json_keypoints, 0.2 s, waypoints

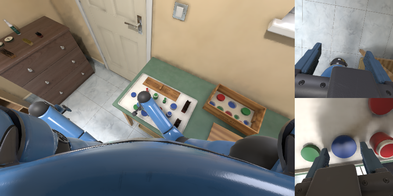R 384 30 33, 0 0 -100, -52 -86 0, 69. L 304 554 117, 16 25 -96, 84 -54 0, 94. Base. Camera 93 2 817, 46 1 -89, 3 -100 0
{"right": {"points": [383.7, 29.7, 152.7, 407.2, 67.8, 32.8, 361.1, -8.3, 32.6]}, "left": {"points": [284.8, 524.8, 232.2, 351.7, 523.4, 117.5, 256.1, 585.3, 117.5]}, "base": [0.0, 0.0, 0.000]}

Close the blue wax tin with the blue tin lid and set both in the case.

{"right": {"points": [383.7, 30.0, 139.5, 407.2, 67.9, 19.5, 361.2, -8.3, 19.4]}, "left": {"points": [284.9, 524.7, 232.2, 351.8, 523.3, 117.5, 256.1, 585.3, 117.5]}}
